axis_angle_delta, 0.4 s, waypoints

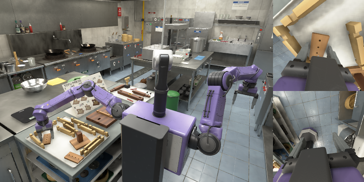R 528 -363 298, 0 0 -100, 0 -100 0, 94. L -149 722 17, 0 0 -100, 79 -62 0, 62. Base. Camera -628 -271 805, 78 47 -42, 52 -85 2

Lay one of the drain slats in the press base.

right position: 0.0 0.0 0.0
left position: -0.1 -0.1 0.2; rotation: -0.61 -0.79 -0.01 0.5; gripper: 6.0
base: 0.0 0.0 0.0
